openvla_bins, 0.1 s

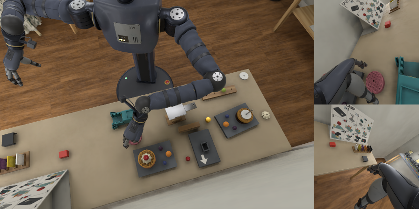R -589 -140 833, 2 38 93, -54 79 -31, 96, tips 15 -12 123, 21 106 124, 4 106 125, -13 107 122, -28 104 102. L -118 149 884, 2 37 93, 53 -79 31, 96, tips 15 11 123, 24 -103 125, 7 -104 125, -9 -40 66, -21 -39 60. Camera 932, -2 -38 -92

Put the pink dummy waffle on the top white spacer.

128 128 128 128 128 128 255 128 128 128 128 128 128 128 128 128 128 128 128 128 128 128 128 128 129 128 128 128 255 128 128 128 128 128 128 128 128 128 128 128 128 128 128 128
